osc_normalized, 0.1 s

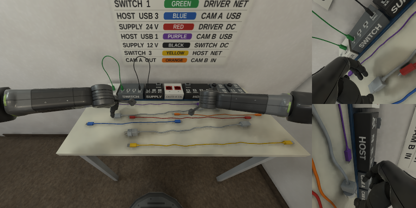R 596 -341 57, 9 -78 -62, 99 12 0, 26, tips 15 19 124, 15 75 126, 6 44 74, -10 40 66, -21 39 59. L 536 228 45, -3 26 -97, -100 -9 0, 41, tips 15 -19 124, 24 -75 125, 6 -75 125, -10 -40 66, -22 -39 60. Base. Head 0 35. Camera 163 0 468, 71 0 -70, 0 -100 0

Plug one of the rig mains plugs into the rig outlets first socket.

[0.000, -0.001, -0.040, -0.007, 0.001, 0.007, 0.46, 0.000, 0.000, 0.000, 0.000, 0.000, 0.000, 0.000, 0.000, 0.000, 0.000, 0.000, 0.000, 0.000, 0.000, 0.000, -0.001, -0.003, -0.033, 0.000, -0.006, 0.009, 0.14, 0.000, 0.000, 0.000, 0.000, 0.000, 0.000, 0.000, 0.000, 0.000, 0.000, 0.000, 0.000, 0.000, 0.000, 0.000, 0.000, 0.000, 0.000, 0.000, 0.000]
